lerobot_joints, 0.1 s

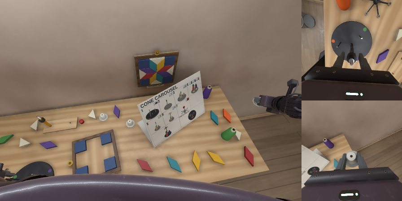R joints 40 82 -65 91 -23 -14 -84, 566 -507 261, 67 -9 -74, -13 -99 0, 32. L joints 24 105 -96 93 -18 11 15, 129 614 141, 0 0 -100, 94 35 0, 44. Torso joints 930. Base. Camera 125 6 830, 57 5 -82, 8 -100 0
{"right_j1.pos": 40.2, "right_j2.pos": 81.9, "right_j3.pos": -65.1, "right_j4.pos": 90.6, "right_j5.pos": -22.6, "right_j6.pos": -13.7, "right_j7.pos": -84.4, "right_grip.pos": 29, "left_j1.pos": 24.2, "left_j2.pos": 105.4, "left_j3.pos": -96.1, "left_j4.pos": 93.0, "left_j5.pos": -18.4, "left_j6.pos": 11.3, "left_j7.pos": 14.8, "left_grip.pos": 40, "t1.pos": 930.0, "forward.pos": 0.0, "left.pos": 0.0, "turn_left.pos": 0.0}

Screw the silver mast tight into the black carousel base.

{"right_j1.pos": 40.2, "right_j2.pos": 81.8, "right_j3.pos": -65.1, "right_j4.pos": 90.5, "right_j5.pos": -22.6, "right_j6.pos": -13.7, "right_j7.pos": -84.4, "right_grip.pos": 0, "left_j1.pos": 27.7, "left_j2.pos": 105.4, "left_j3.pos": -98.4, "left_j4.pos": 92.8, "left_j5.pos": -19.8, "left_j6.pos": 11.0, "left_j7.pos": 39.9, "left_grip.pos": 40, "t1.pos": 930.0, "forward.pos": 0.0, "left.pos": -0.1, "turn_left.pos": 0.0}
